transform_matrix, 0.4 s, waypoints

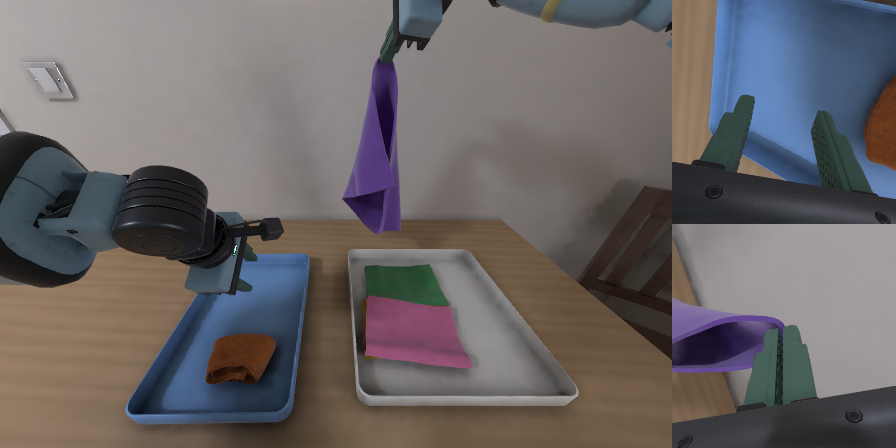R 745 -92 1233, 82 17 -55, 56 0 83, 2. L 546 162 895, 50 -4 -87, -87 0 -50, 45. Base. Head 0 32. Camera 246 0 1185, 85 0 -53, 0 -100 0
right matrix: -0.137 0.563 0.815 0.745 0.986 -0.001 0.166 -0.092 0.094 0.827 -0.555 1.233; gripper: 0.002
left matrix: -0.021 -0.867 0.498 0.546 -0.999 0.001 -0.041 0.162 0.035 -0.498 -0.866 0.895; gripper: 0.045
base: 0.000 0.000 0.000
head: 0.000 0.559

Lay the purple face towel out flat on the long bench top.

right matrix: -0.137 0.563 0.815 0.744 0.986 -0.001 0.166 -0.092 0.094 0.827 -0.555 1.234; gripper: 0.000
left matrix: -0.022 -0.873 0.488 0.546 -0.999 0.002 -0.041 0.161 0.035 -0.489 -0.872 0.894
base: -0.009 0.065 0.000
